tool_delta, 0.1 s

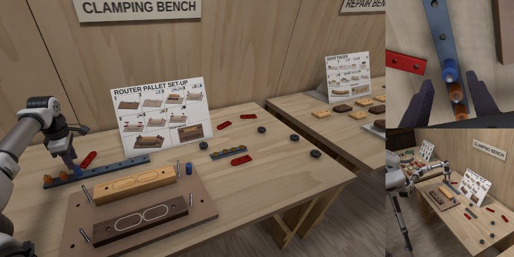R -440 492 482, 0 100 0, 36 0 -93, 44. Base. Head -18 36. Camera 583, 0 58 81, 100 0 0

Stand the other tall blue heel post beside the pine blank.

R501500524500500500501 B500500500
